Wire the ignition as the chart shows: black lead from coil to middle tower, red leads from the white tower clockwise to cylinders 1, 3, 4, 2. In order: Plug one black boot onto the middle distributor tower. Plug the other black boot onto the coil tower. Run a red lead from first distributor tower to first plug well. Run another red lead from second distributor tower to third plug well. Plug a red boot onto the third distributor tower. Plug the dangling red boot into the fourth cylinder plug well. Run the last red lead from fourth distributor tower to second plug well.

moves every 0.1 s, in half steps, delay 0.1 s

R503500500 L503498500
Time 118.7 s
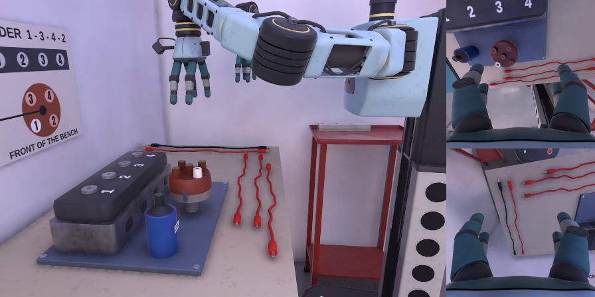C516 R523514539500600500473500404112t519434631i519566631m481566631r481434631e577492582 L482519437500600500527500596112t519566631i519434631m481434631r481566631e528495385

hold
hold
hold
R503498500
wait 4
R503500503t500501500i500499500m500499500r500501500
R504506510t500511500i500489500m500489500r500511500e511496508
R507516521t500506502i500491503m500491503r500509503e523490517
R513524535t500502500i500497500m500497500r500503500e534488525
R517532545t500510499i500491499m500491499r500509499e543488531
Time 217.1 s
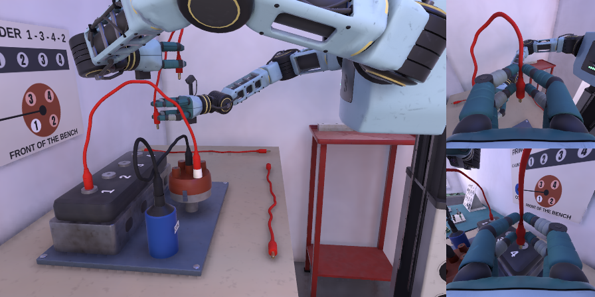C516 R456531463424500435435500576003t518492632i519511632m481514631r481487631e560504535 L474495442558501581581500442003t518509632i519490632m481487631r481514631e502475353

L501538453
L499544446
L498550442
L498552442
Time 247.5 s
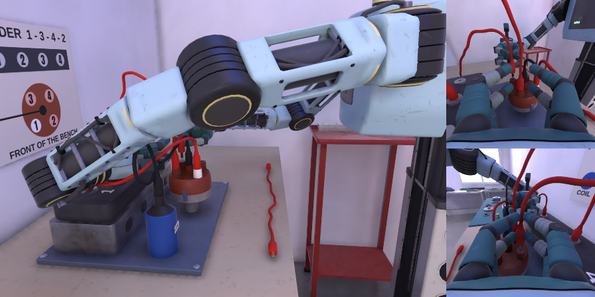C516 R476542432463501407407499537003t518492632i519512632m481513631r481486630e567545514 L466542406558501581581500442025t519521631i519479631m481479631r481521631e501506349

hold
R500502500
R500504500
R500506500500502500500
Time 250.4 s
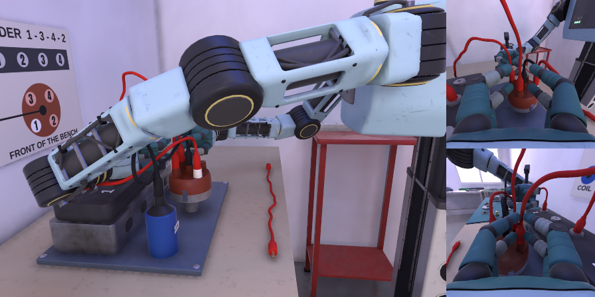C516 R476549432462500407407499538004t518492632i519512632m481513631r481487630e569551507 L466542407558501581581500442025t519521631i519479631m481479631r481521631e501506349

hold
Rm500494498r500507498
hold
hold
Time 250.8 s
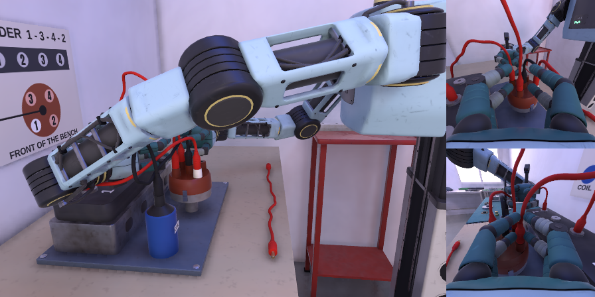C516 R476549432462500407407499538004t519492632i519512632m481513630r481486630e569551507 L466542406558501581581500442025t519521631i519479631m481479631r481521631e501506349

hold
R500508500
R500502500
R500498500
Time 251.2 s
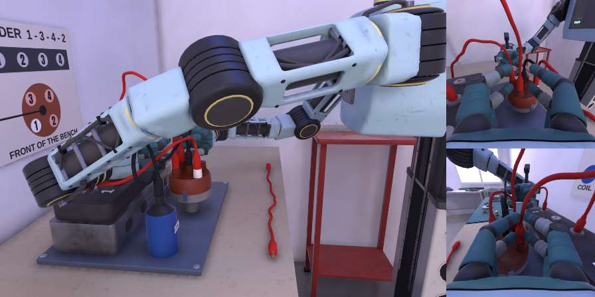C516 R476549432462500407407499538004t519492632i519512632m481513630r481486630e569551507 L466542406558501581581500442025t519521631i519479631m481479631r481521631e501506349

R500492500
R500490500
R500488500
hold
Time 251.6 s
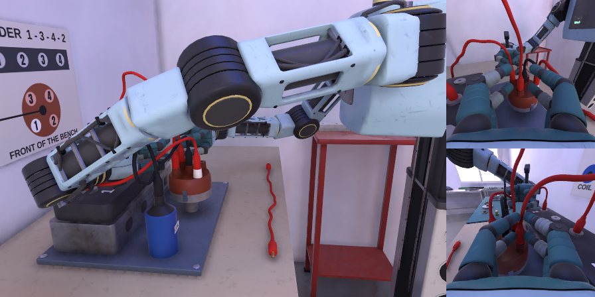C516 R476548432462501407407499538004t519492632i519512632m481512630r481486631e569551508 L466542406558501581581500442025t519521631i519479631m481479631r481521631e501506349

hold
R503492500
hold
hold
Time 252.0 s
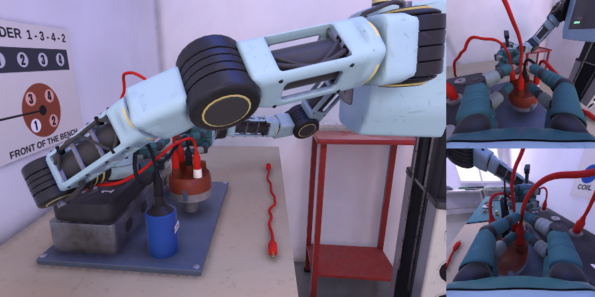C516 R475548432462502407407499538004t519492632i519512632m481512630r481486631e569550508 L466542406558501581581500442025t519521631i519479631m481479631r481521631e501506349

hold
Rt500505497i500491496m500496499r500506498
Rt500498498i500497498m500499500r500503499
Rt500494499i500502499m500502501r500500501
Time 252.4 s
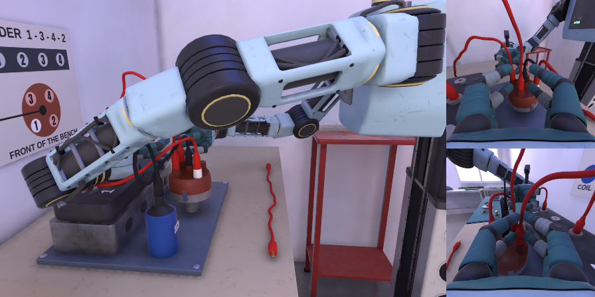C516 R475548432462502407407499538004t519492632i519512632m481513630r481486631e569550508 L466542406558501581581500442025t519521631i519479631m481479631r481521631e501505349

Rt500494500
Rt500495500i500503499
Rt500494500i500506500m500506500r500496500
Rt500494500i500506500m500507500r500495500
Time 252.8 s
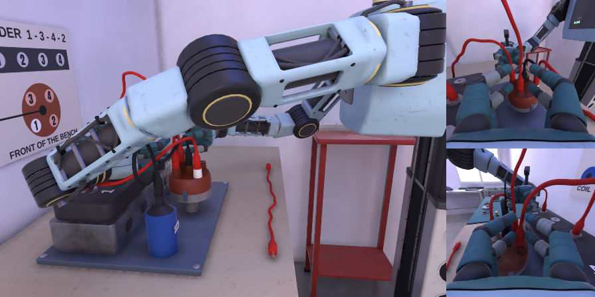C516 R476547432462501407407499538013t519486631i519514631m481515631r481485632e569550508 L466542406558501581581500442025t519521631i519479631m481479631r481521631e501506349

Rm500505500r500495499
Rt500498500m500502500
Rr500499500
R506500506
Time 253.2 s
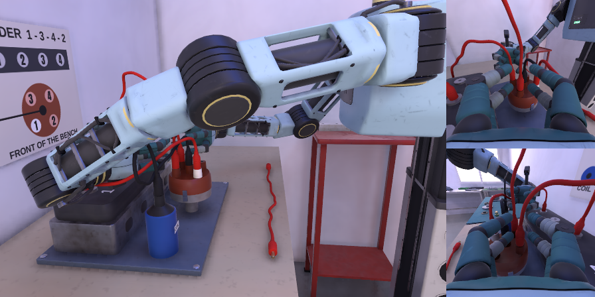C516 R475547432462501407407499538023t519480631i519519631m481520631r481480631e569550508 L466542406558501581581500442025t519521631i519479631m481479631r481521631e501506349

R509500514
R513498530
R520498545t500499500i500501500m500501500
R528494566
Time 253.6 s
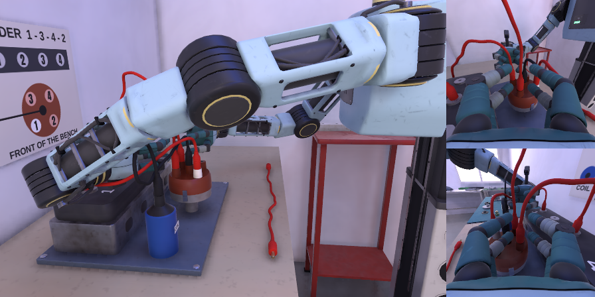C516 R477547435462501408408499538024t519480631i519520631m481520631r481480631e571550510 L466542406558501581581500442025t519521631i519479631m481479631r481521631e501506349

R533492580t500499500i500501500r500499500
R526492593504502501500i500501500
R515492599510506504500
R493492599518512507500
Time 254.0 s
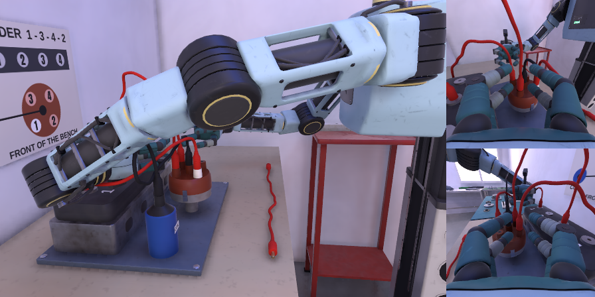C516 R481546446461502408408499539026t519479631i519521631m481521631r481479631e576549515 L466542406558501581581500442025t519521631i519479631m481479631r481521631e501506349

R476490596526518508500t500499500i500501500m500501500
R459488591531522508500
R450488588534526508500r500499500
R444490585537526508500
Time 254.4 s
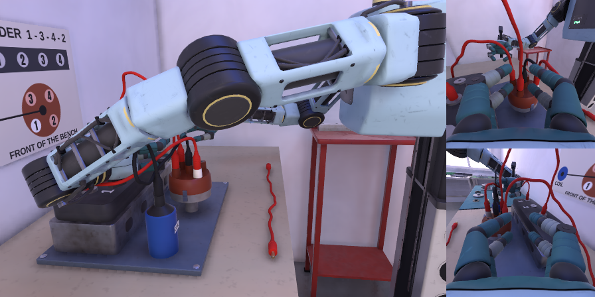C516 R476545463451514414413488547027t519478631i519522631m481522631r481479631e578543523 L466542407558501581581500442025t519521631i519479631m481479631r481521631e501506349

R442492586538528509500i500501500
R442494583538528509500
R442498583535526510500t500499500m500501500
R439500580534526508500
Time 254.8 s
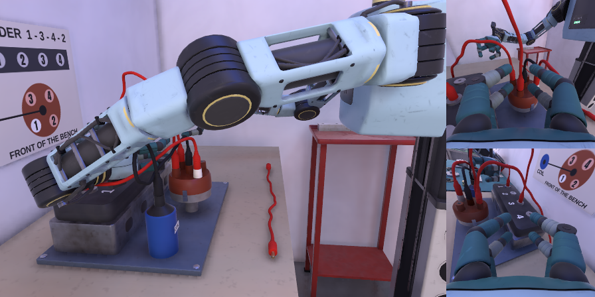C516 R467545475440526424420475555028t519478631i519522631m481522631r481478631e576539527 L466542407558501581581500442025t519521631i519479631m481479631r481521631e501506349

R436500577534526508500r500499500
R433502574534526508500
R433506571534524508500
R438508563530522507500
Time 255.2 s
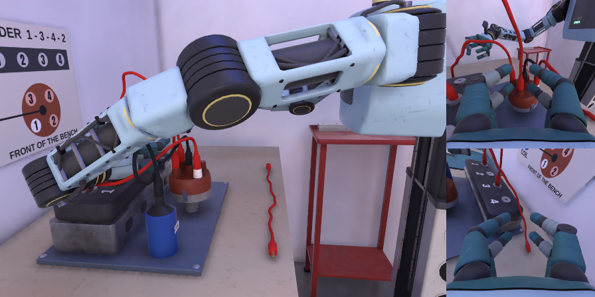C516 R457545487430536438429462559029t519477631i519522631m481523631r481477631e572534529 L466542407558501581581500442025t519521631i519479631m481479631r481521631e501506349

R447510552526520508500
R459508536520516505500
R472508523
R485502513509506503500
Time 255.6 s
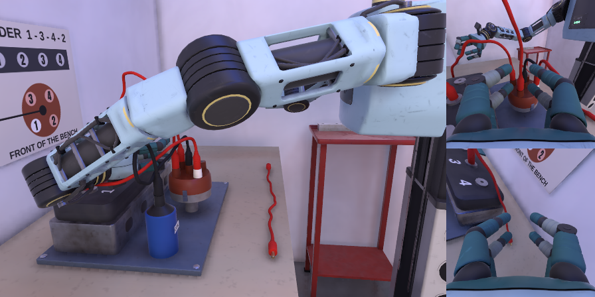C516 R448547495423540450436452560029t519477631i519522631m481523631r481477631e568532528 L466542407558501581581500442025t519521631i519479631m481479631r481521631e501506349

hold
hold
hold
hold
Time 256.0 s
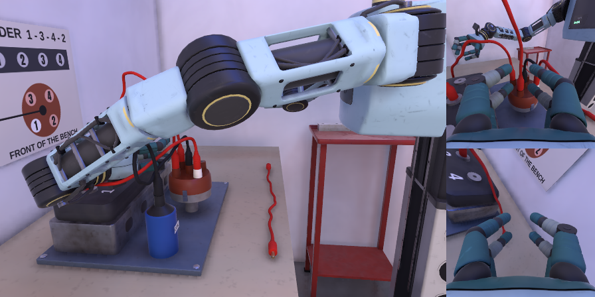C516 R447547497422541453437450560029t519477631i519522631m481523631r481477631e566531528 L466542407558501581581500442025t519521631i519479631m481479631r481521631e501506349

hold
hold
R501500499
R503500497
hold
hold
R501498499
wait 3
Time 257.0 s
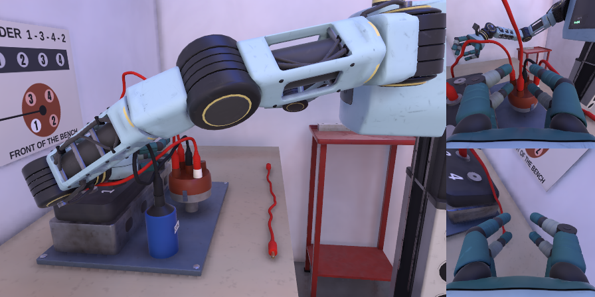C516 R446548496422541453437450560029t519477631i519522631m481523631r481477631e566531527 L466542407558501581581500442025t519521631i519479631m481479631r481521631e501506349

R503500500
R503506500e497506497 Le499506504
R503514500e497514497 L504496499e500508500
R503522500e496524499 Le500510494
R501530499e496534499 Le501512490
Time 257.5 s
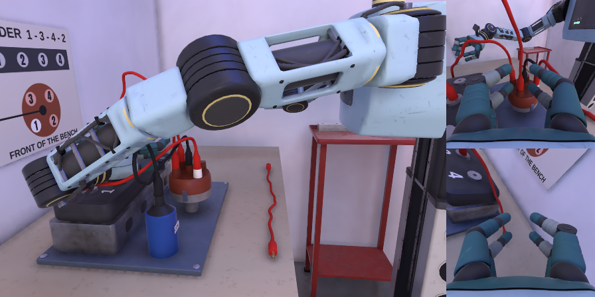C516 R447549496422541453437450560029t519477631i519522631m481523631r481477631e566532527 L466542407558501581581500442025t519521631i519479631m481479631r481521631e501506349

R501538499e496542499 Le501516487
R501544499e496548499 Le501518487
R503550500e497552497 Le501522487
R503552500e497554497 Le503522486
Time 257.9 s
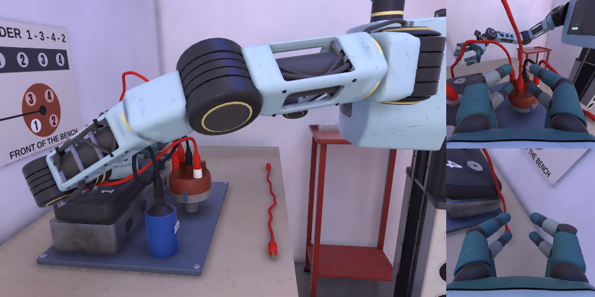C516 R446555496422541453437450560029t519477631i519522631m481523631r481477631e566538527 L466542407558501581581500442025t519521631i519479631m481479631r481521631e501507346

R503554500e497556497 Le503526489
R501554499e497558497 Le504528490
R501554499e496556499 Le504530490
R503550500e496552499 Le504530493
